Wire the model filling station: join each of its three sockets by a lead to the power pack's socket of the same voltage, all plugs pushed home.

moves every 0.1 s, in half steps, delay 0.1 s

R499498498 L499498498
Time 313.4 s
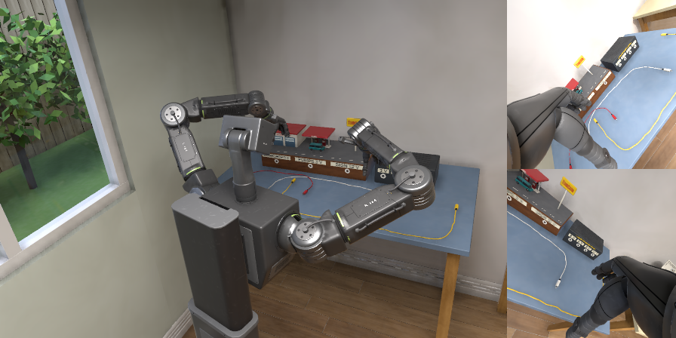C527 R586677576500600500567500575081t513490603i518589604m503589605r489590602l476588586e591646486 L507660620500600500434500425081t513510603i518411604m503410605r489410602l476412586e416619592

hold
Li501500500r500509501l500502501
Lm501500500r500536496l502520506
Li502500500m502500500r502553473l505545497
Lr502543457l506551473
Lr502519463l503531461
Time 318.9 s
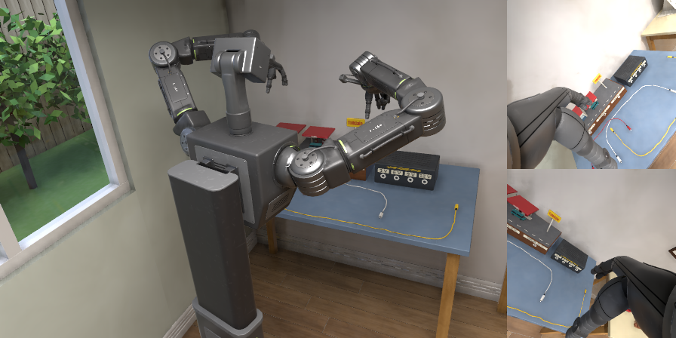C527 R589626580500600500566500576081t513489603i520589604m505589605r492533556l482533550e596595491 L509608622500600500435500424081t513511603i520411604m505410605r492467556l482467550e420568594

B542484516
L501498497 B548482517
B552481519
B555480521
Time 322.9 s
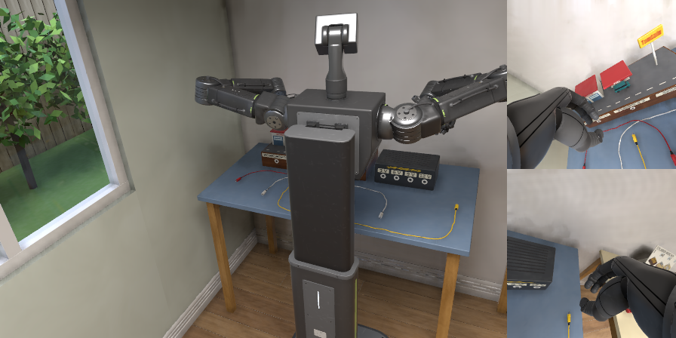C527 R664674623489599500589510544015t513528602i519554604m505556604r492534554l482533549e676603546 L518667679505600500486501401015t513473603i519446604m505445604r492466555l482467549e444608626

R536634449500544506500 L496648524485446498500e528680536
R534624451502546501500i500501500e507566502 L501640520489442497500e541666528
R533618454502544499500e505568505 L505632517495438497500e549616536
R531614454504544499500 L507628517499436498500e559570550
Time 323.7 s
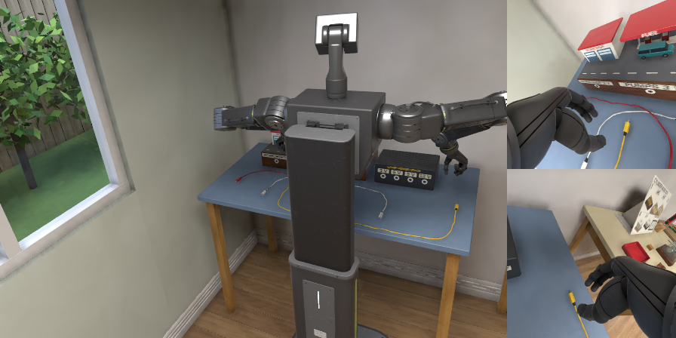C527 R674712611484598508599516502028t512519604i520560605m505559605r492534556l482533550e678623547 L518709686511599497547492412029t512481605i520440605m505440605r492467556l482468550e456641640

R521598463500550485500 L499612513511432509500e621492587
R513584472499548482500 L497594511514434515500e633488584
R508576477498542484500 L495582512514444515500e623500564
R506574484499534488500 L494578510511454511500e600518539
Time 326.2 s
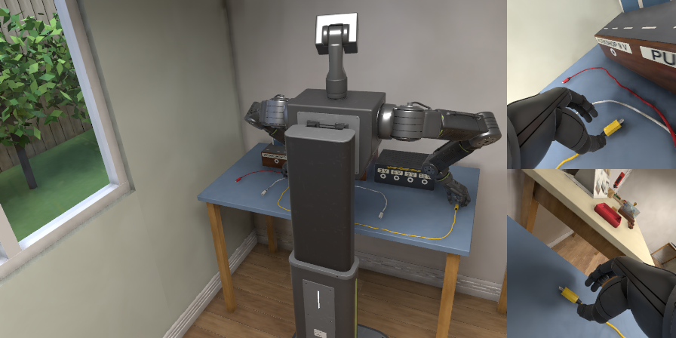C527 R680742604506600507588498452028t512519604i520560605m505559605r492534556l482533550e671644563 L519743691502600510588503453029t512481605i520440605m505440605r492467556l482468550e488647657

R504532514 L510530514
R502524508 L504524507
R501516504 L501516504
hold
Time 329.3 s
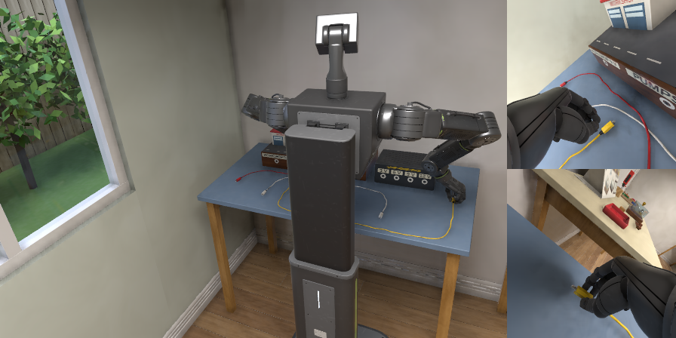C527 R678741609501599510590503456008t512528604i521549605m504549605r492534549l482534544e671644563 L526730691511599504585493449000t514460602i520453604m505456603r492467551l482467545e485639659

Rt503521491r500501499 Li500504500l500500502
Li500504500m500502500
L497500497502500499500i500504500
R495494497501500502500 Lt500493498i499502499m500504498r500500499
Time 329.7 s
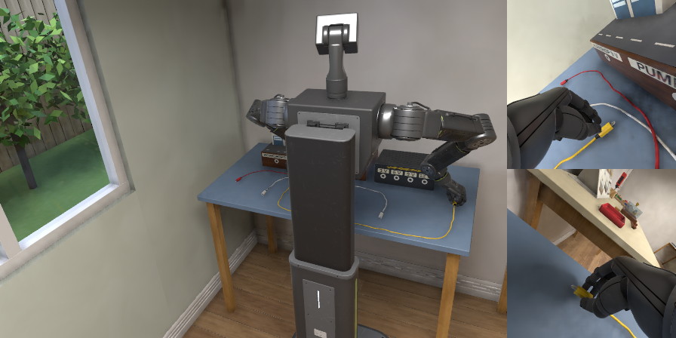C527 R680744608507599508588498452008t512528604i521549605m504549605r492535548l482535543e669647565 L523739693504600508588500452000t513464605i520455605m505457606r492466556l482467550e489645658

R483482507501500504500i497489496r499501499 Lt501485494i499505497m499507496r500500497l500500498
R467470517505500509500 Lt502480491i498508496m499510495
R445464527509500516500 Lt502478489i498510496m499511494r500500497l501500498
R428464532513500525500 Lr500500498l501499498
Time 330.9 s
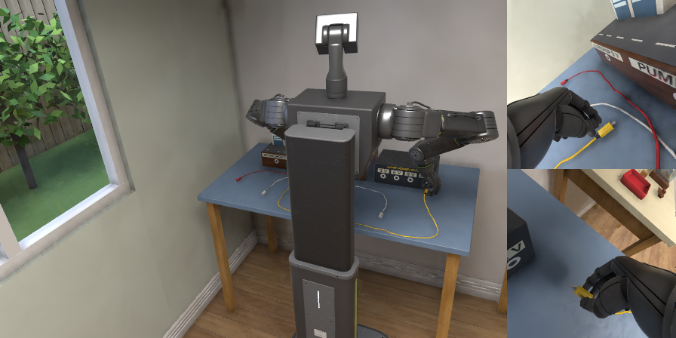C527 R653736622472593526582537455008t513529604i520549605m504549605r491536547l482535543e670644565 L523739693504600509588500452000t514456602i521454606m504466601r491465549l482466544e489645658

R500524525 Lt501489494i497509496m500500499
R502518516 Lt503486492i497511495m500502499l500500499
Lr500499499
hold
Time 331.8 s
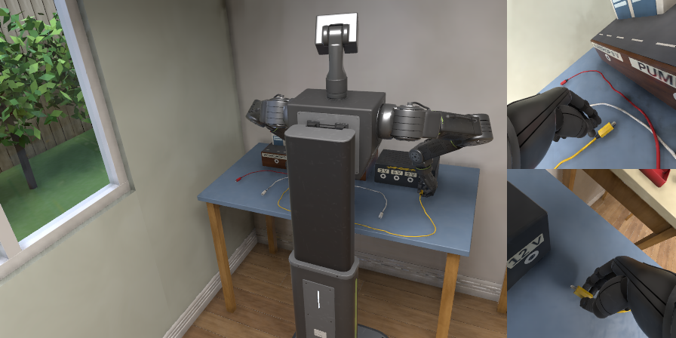C527 R653740627468590528580542456008t513528604i520549605m506549605r491536547l482535543e668646567 L523739693504600509588500452000t513455602i520455605m504467601r492464547l482465543e489646658

L485544500t500525503i501487500m501477505r500502507l500501504
L494538500i501489500m501480505
L498530501i499493500m500488501r500501504l500500501
L500522500m500494500r500500502l500500501
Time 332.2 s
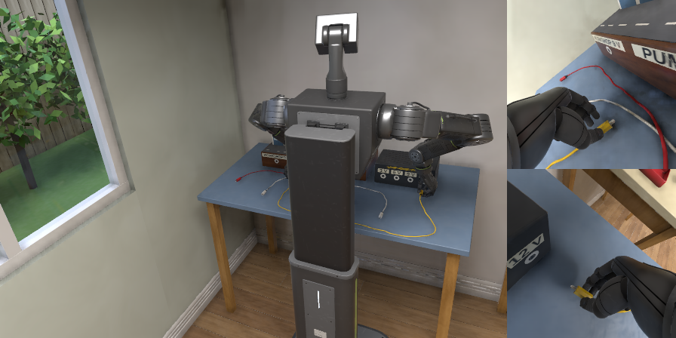C527 R653740627468590528580542457008t513528604i520549605m506549605r491536547l482535543e668646567 L521746693502599510589503455018t513475604i521443605m505446605r492466554l482466547e492650657

L500514500r500500501l500500501
Ll500500501
L499504498l501501502
hold
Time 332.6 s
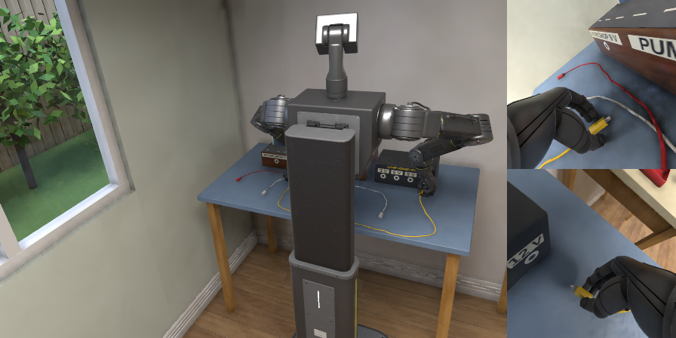C527 R653740627468590528580542457008t513528604i520549605m506549605r491536547l482535543e668646567 L521748693502599510590503456027t513480604i520441605m505440605r492466556l482467549e493652657

Lt499501500
hold
Lt499502500
L498502499t500498500i500502500m500502500
Lt500496500i500504500m500504500
L498500501
Lt500496500i500504500m500504500
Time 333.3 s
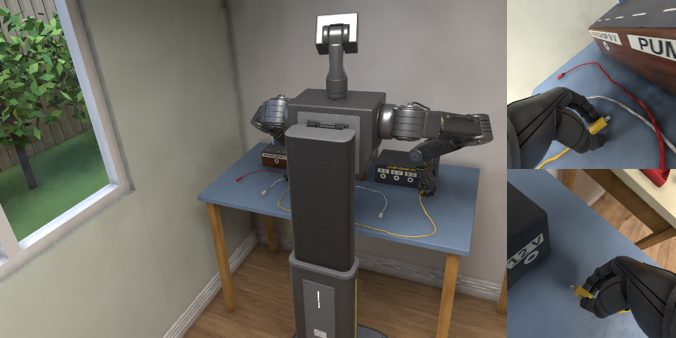C527 R653740627468590528580542457008t513528604i520549605m506549605r491536547l482535543e668646567 L521749693502599510590503455023t513479604i520444605m505443605r492466556l482467550e493652657

Lt500495500i500504500m500504500
Li500504500m500504500
Lt500495500i500504500m500504500
Lt500495500i500504500m500504500
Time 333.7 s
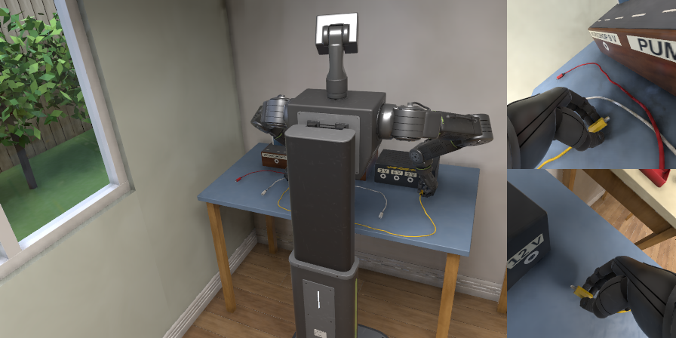C527 R653740627468590528580542457008t513528604i520549605m506549605r491536547l482535543e668646567 L521748693502599510590503456016t512476605i520448605m505447605r492466556l482467550e493652657

Lt500494500i500504500m500504500
Lt500496500i500505500m500505500
Lt500495499i500501500m500501500
Lt501489496i499503498m500503498r500500498l500500499
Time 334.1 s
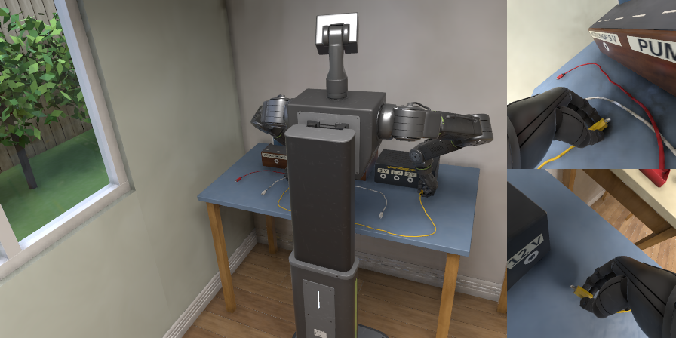C527 R653740627468590528580542457008t513528604i520549605m506549605r491536547l482535543e668646567 L521748693502599510590503456011t512475606i520451606m506451606r492466556l482467550e493652657

Lt502482494i498506497m499505497l500500498
L498500499t502479492i498509496m499508496r500500497
L497494497t502478491i498511496m499509495l501500498
L499484496m500510495r500500498l501499498
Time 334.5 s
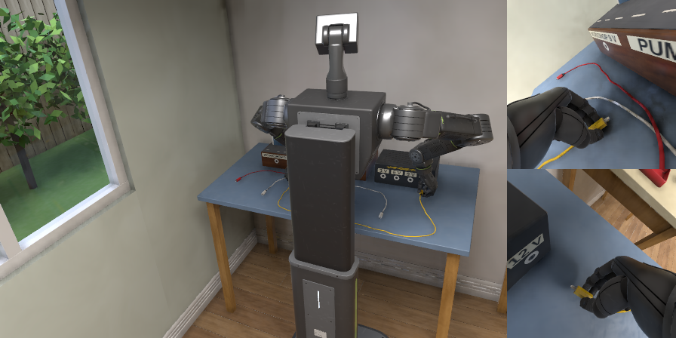C527 R653740627468590528580542457008t513528604i520549605m506549605r491536547l482535543e668646567 L521748693502599510590503456009t512472604i519451605m505451605r492466553l482467548e493652657

L503470495r500500498
L509454494499500498500r500500498l500500498e490472509
L516434490499500496500e482460511
L523418485496502493500r500500498l500500498e476446513
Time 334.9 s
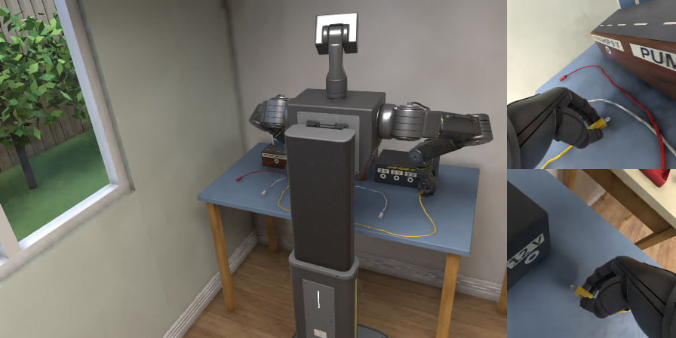C527 R653740627468590528580542456008t513528604i520549605m506549605r491536547l482535543e668646567 L522744693502599510589503455008t512472604i519451605m506451605r492466551l482467546e492650657

L529402484490510484500e455432508
L536390480484518473500e440426502
L544384478481518470500r500499498l500499499e447418502
L555384473484512473500e471420506
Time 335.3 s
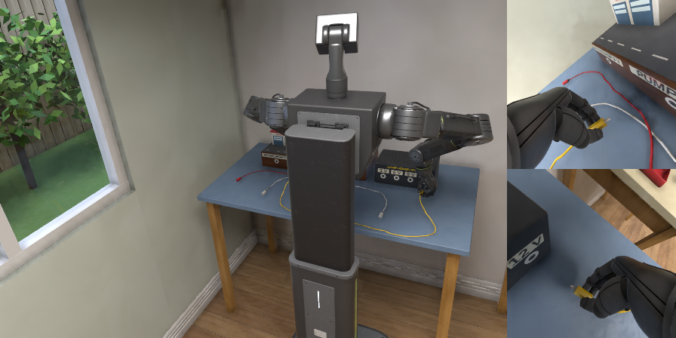C527 R653740627468590528580542456008t513528604i520549605m506549605r491536547l482535543e668646567 L526730691511599505587493451008t512472604i519451605m506451605r492466549l482466544e486641658

L568398467489498482500e513422517
R501500498 L580416460492486488500e546438523
L598440455489484482500e556458522
L611462449484488473500r499499499l500499499
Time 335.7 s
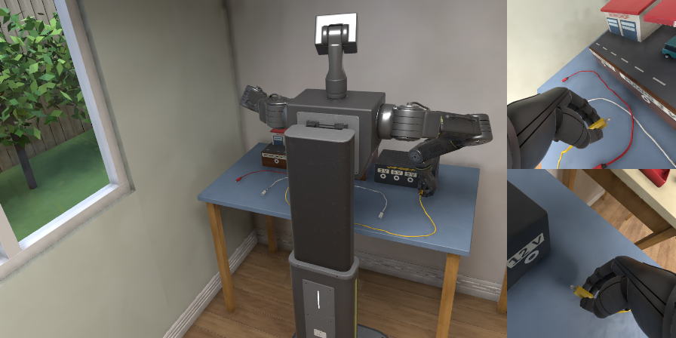C527 R653740627468590528580542456008t513528604i520549605m506549605r491536547l482535543e668646567 L539714685523597500586480453008t512472604i519451605m506451605r492465548l482466543e486628661

L618486445480496464500
L619504443477500461500
L611528443479502460500
L600550448479502460500e542544503
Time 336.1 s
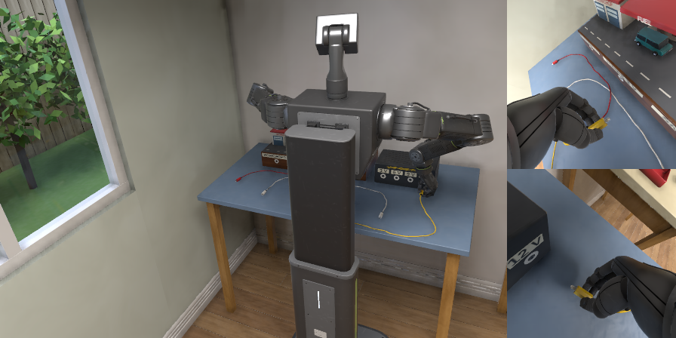C527 R653740627468590528580542457008t513528604i520549605m506549605r491536547l482535543e668647567 L555713678537592492583463458008t512472604i519451605m506451605r491465547l482465543e491628662

L583576455482502463500e537556498
L568594459482502465500e534562495
L553602467485502469500e528568490
L543604474488500472500e530568488
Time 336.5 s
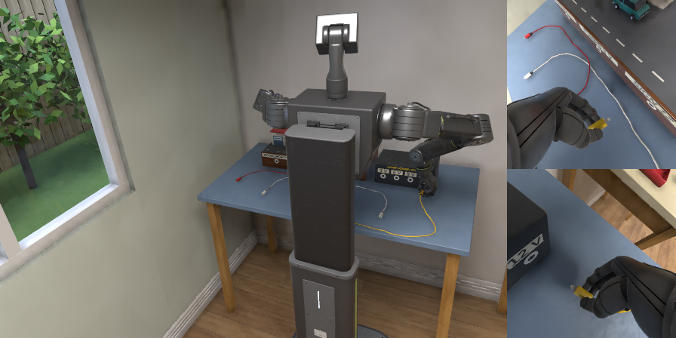C527 R653740627468590528580542457008t513528604i520549605m506549605r491536547l482535543e668647567 L569725670555582482573443462008t512472604i519451605m506451605r491465547l482465542e498638662

L531594485492500479500
L523580494494500485500
L513558501
L507538502498500494500
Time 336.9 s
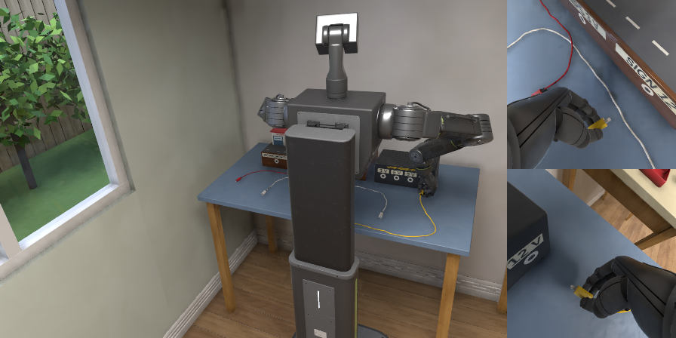C527 R653740627468590528580542456008t513528604i520549605m506549605r491536547l482535543e668646567 L573737669562576478567435464008t512472604i519451605m506451605r491465547l482465542e501645661

L502520501
hold
hold
hold
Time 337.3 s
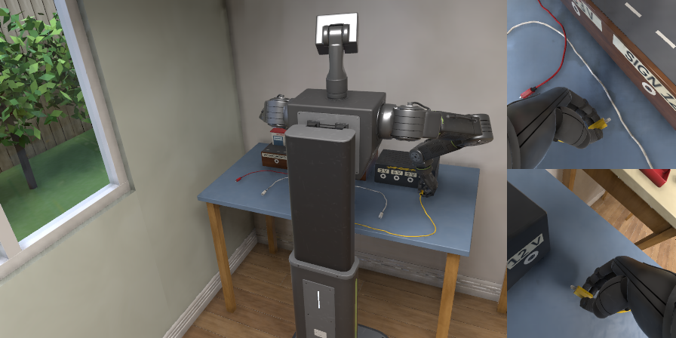C527 R653740627468590528580542457008t513528604i520549605m506549605r491536547l482535543e668646567 L574741669563575478566434465008t512472604i519451605m506451605r491465547l482465542e503648660

hold
R509496518504502499500 L510498520501498498500
R517496539506504498500 L519498540503494497500
R526496557507508496500 L528496557505492497500
R527498563507508496500 L531496562505490497500
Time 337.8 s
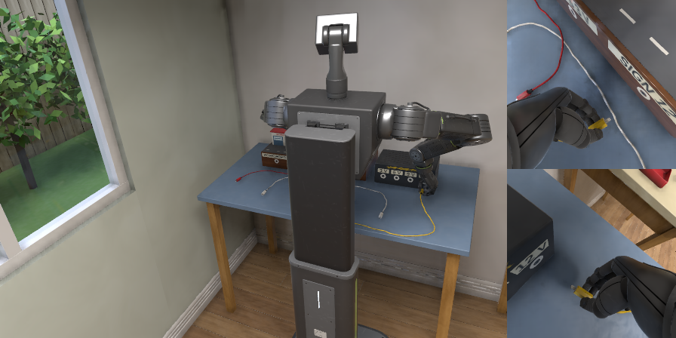C527 R654740630468590530579542456008t513528604i520549605m506549605r491536547l482535543e668647568 L576741673564574479566434465008t512472604i519451605m506451605r491465547l482465542e504648660

R526498557 L528496557t503479492m498511495r500499500
R523496548 L523496548
R518496535 L518496535504498499500
R513498525 L513496524
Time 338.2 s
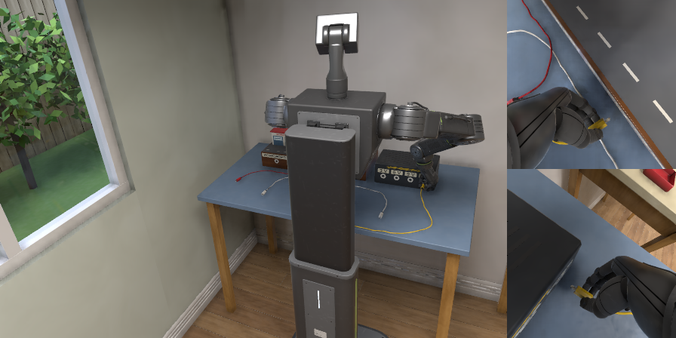C527 R659740639471590533579542455008t513528604i520549605m506549605r491536547l482535543e664648574 L581740682565574483566433466008t512472604i519451605m505451605r491464547l482465542e509650659

R509498518 L509498516
R508498514 L508498512
R507498511 L505500511
R505498509e492498515 L505500509e516498500
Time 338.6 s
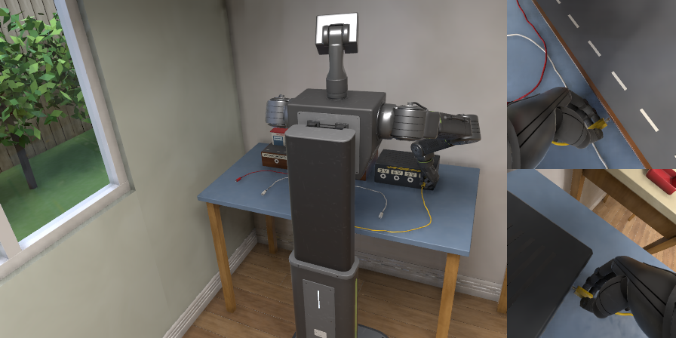C527 R660740642471590533579542455008t513528604i520549605m506549605r491536547l482535543e662649576 L582740685565574484566434466008t512472604i519451605m505451605r491464547l482465542e511650659

hold
R501498504 L501498504
hold
hold
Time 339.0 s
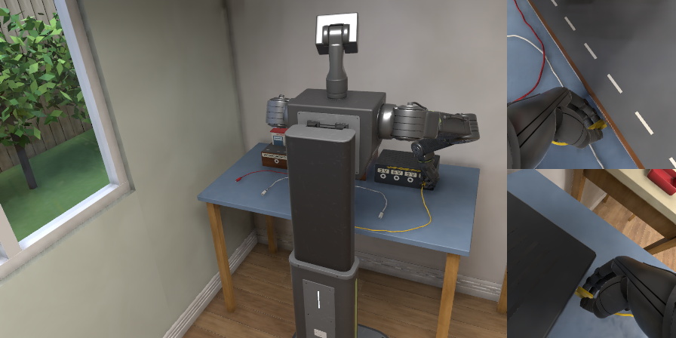C527 R661740643471590533579542455008t512529604i520549605m506549605r491536547l482535543e662649577 L583740686565574484566434465008t512472604i519451605m505451605r491464547l482465542e512650659

hold
R502498506t504522491i498488495m498487493 L503498503t504477490m500511494
R501498510t504523491 L507496504t504476489i499511495m500512493
R504496514 L510496508
R504496515t504523490 L511496509i498512495
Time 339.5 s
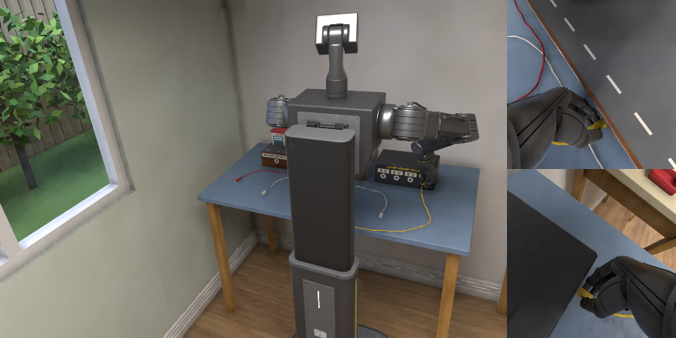C527 R661740644471590533579542455008t512528604i520549605m503549605r491536547l482535543e661649578 L583740686565574484566434465008t512471604i520451605m506451605r491464547l482465542e513650659

R504496515 L511496511
R505498517 L510498514
R505498517 L510498514
R505498517 L512498515
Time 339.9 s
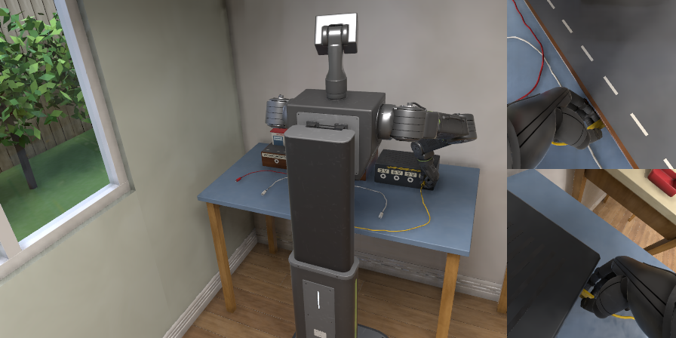C527 R661739644471590533579542455008t511529604i520549605m503549605r491536547l482535543e661649578 L583740687565574484567434466008t511471604i519451605m506450604r491464547l482465542e514650659

Ri498486494 Lt506477491m498513494
R504500514502500499500 L511498511
hold
R501498510 L508498508
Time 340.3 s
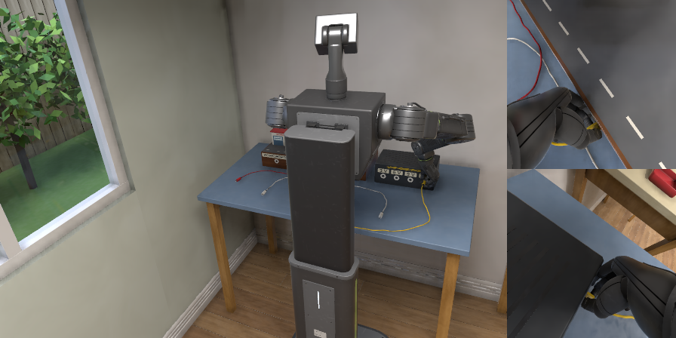C527 R662740645471590533579542455008t510529604i521549605m503550605r491536547l482535543e660650579 L584740688565574484567434466008t511471604i519451605m504450605r491464547l482465542e516651659

R499498504 L503498503
R498498501 L500500500
hold
R498498501
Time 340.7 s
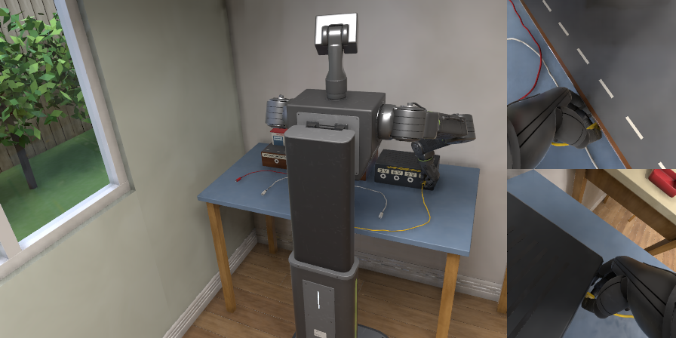C527 R662740645471590533579542455008t511529604i521549605m503550605r491536547l482535543e660649579 L584740688565574484567434466008t510472604i519451605m503451605r491464547l482465542e515651659

L502498499
hold
hold
Rt506523491i495486494m502486493
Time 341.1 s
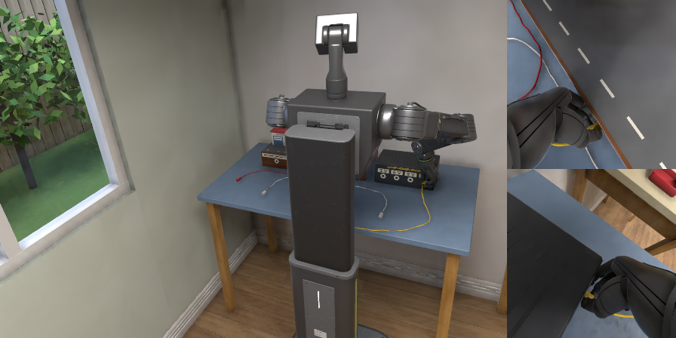C527 R662740645471590533579542455008t511529604i522549605m503549605r491536547l482535543e661649578 L584740688565574484567434465008t511472604i519451605m503451605r491464547l482465542e515650659

Lt505481493i499509496m501509495
L500500500t502494498i500503499m500503499
Rt506523490i499486494m498487493 L498500499t500501500i500499500m499500500
Lt500501500m499499500
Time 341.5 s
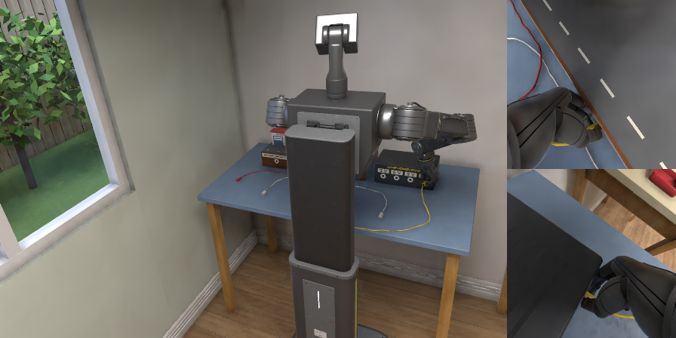C527 R662740645471590533579542455008t511528604i518549605m507549605r491536547l482535543e661649578 L584740688565574484567434465009t511472604i520451605m504450605r491464547l482465542e514650659

L497500497t500501500i500498500m500498500
L496500493t500502500i500498500m500498500
L495500489t501506500i500494500m500494500r500501501l500501501
Rt507524490m497488494 Lm501495500
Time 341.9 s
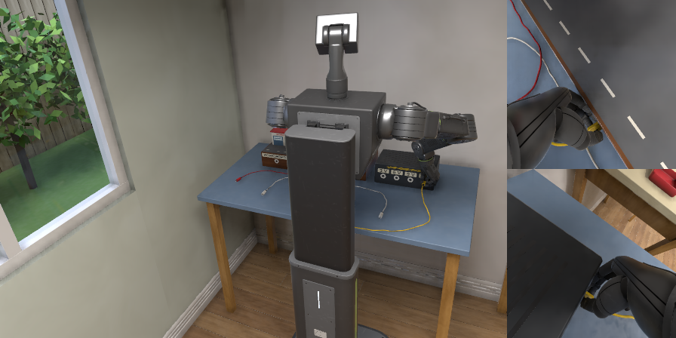C527 R662740645471590533579542455008t511528604i520549605m507549605r491536547l482535543e661649578 L584740687565574484566434465015t511475605i520448605m503448605r491464547l482465543e514650659

Lt501503500r500502505l500502504
Lt501500500m502499500r500501504
Ll501501505
Lr500500502
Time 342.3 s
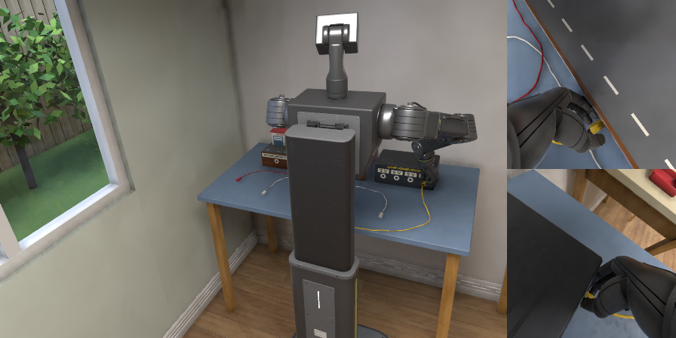C527 R662740645471590533579542455008t511528604i520549605m506549605r491536547l482535543e661649578 L583740686565574484566434465023t512479605i520444605m504443605r491466551l481467546e513650659

Ll501500503
Lt500496500i500502500m500502500r500500503
Lt500494500i500504500m500505500r500500503
hold
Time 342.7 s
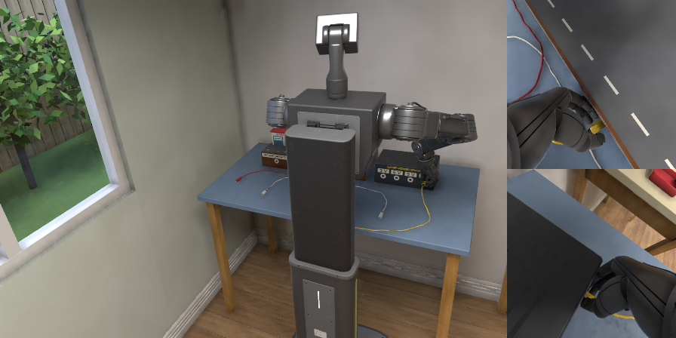C527 R662740645471590533579542455008t511528604i520549605m506549605r491536547l482535543e661649578 L583740686565574484566434465021t512478605i520444605m505444605r491466554l482467550e513650659

Rt508524489 Lt500495500i500504500m500505500
Lt501500500i500504500m500505500
Li500504500m500505500
Li500505500m500500499
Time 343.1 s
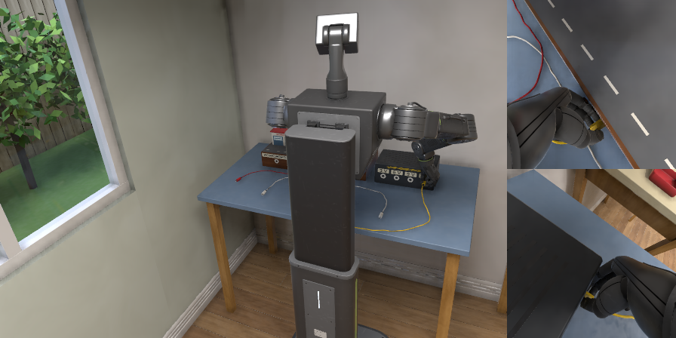C527 R662740645471590533579542455008t512529604i520549605m506549605r491536547l482535543e661649578 L583740686565574484566434465012t513475605i520450605m506450606r491466556l482467550e513650659

Lt500495499i500501500m500502499
Lt501488497i499502499m500504498r500500498l500500499
Lt501483494i499505497m499507497l500500498
Lt501483494i499507497m499508496r500500497
Lm499509496l501500498
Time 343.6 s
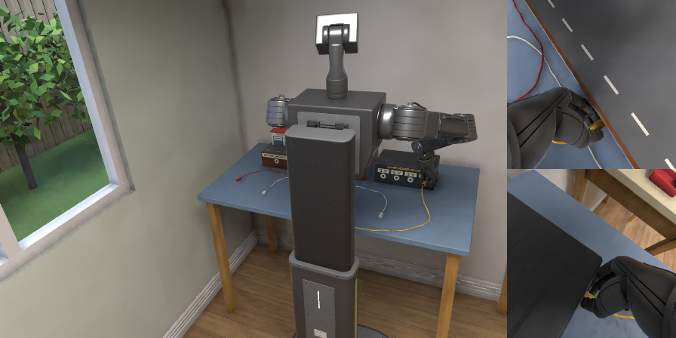C527 R662740645471590533579542455008t512529604i520549605m506549605r491536547l482535543e661649578 L583740686565574484566434465009t513472604i520450605m505450605r492466554l482467549e513650659

Lr500500498l501500498
Lr500500498
Lr500500498l500500498
Lt502482493i498509497m500510496r500500498
L501498504t503476490i498511496m499512494r500500498l500500498
L504498507t503475489i498512495m499513494r500499498
L507496511r500499498l500499498
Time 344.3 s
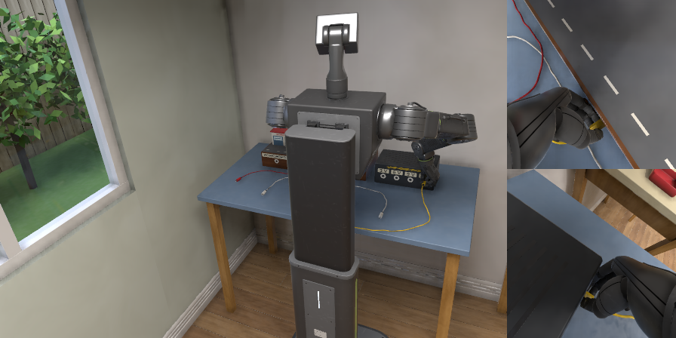C527 R662740645471590533579542455008t512529604i520549605m506549605r491536547l482535543e661649578 L583740686565574484566434465008t512472604i520451605m505451605r492466550l482467545e513650659

Rt509524489m499487493 L508496512
Lr500499499
L505498511t505475489l500499499
L502500506
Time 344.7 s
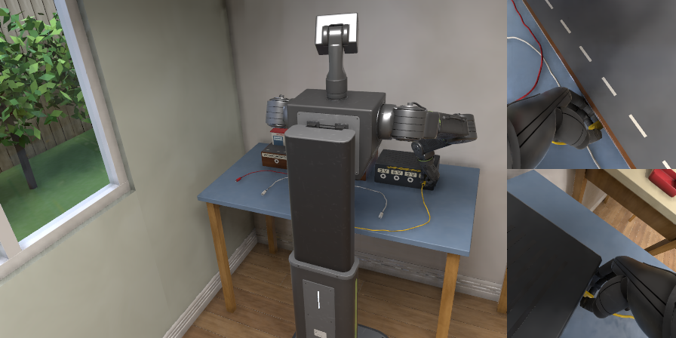C527 R662739645471590534579542455008t513529604i520549605m507549605r491536547l482535543e661649578 L584740687565574483567434466008t510471604i520451605m504451605r492465548l482466543e514651659

L499500502
L498500501
Lt507475489m500513493r500499499
hold
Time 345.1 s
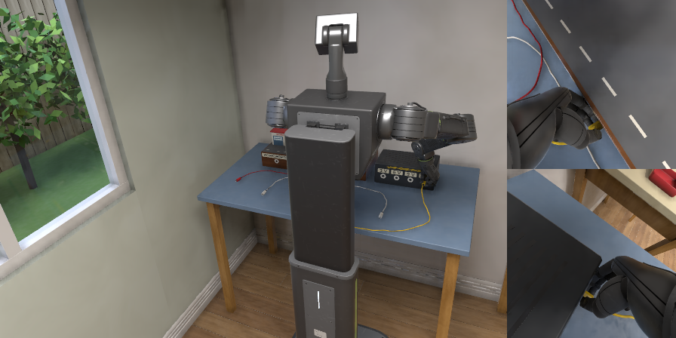C527 R662740645471590533579542455008t513529604i520549605m507549605r491536547l482535543e661649578 L583740687565574484567434466008t511472604i520451605m505451605r492465547l482465543e514651659

hold
hold
R498500499 L499498498
R497500495 L496498493
hold
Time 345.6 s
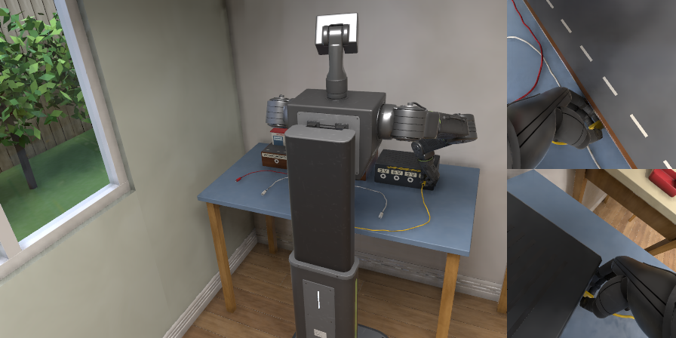C527 R662740645471590534579542455008t513529604i520549605m507549605r491536547l482535543e661649578 L583740687565574484567434466008t512472604i520451605m506451605r492464547l482465543e514651659

R498500494 L496498493
hold
hold
hold
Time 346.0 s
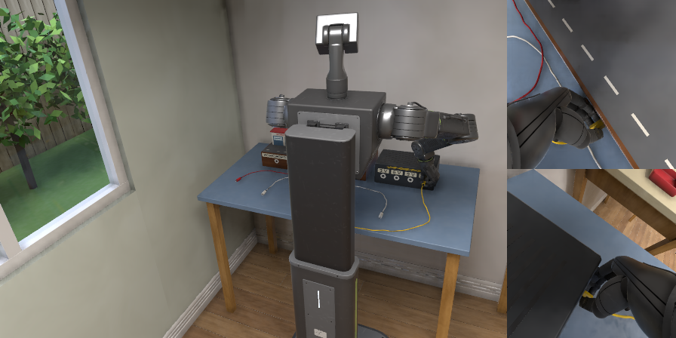C527 R662740645471590534579542455008t514528604i520549605m507549605r491536547l482535543e661649577 L583740686566574484566434466008t513472604i521451605m506451605r492464547l482465543e513650659

Rt505519493i498490496m498490495 Lt504480493i497509497m499510496
Rt502507498i499497499m499497499 Lt501493498i499503499m499503499
Rt500499500i500501500m500501500 Lt500501500i501500500m500499500
Rt500499500i500501500m500501500 Lt500501500i501499500
Rt500499500i500502500m500502500 Lt500501500i500498500m500498500
Rt500498500i500502500m500502500 Lt499502500i500498500m500498500
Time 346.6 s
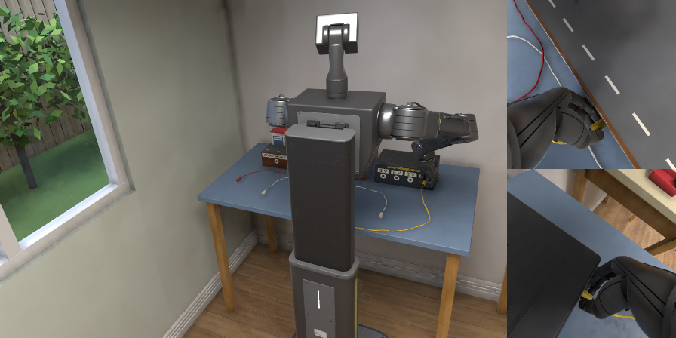C527 R662740644471590534579542455012t513526604i520550605m507550605r491536547l482535543e662649577 L583740686565574484566434465012t513474605i521450605m506449606r492464547l482465543e512650659

Rt500495500i500506500m500506500r500499501l500500501 Lt499505500i500494500m500494500r500501501l500500501
Rt500493500i500508500m499508500r501498503 Lt499507499i500493500m500492499
R498498499r500499505l501498504 Li499494500r500502505l500501503
Rt499498500l500499503 Lt500503500m499497500r500501504l501502505
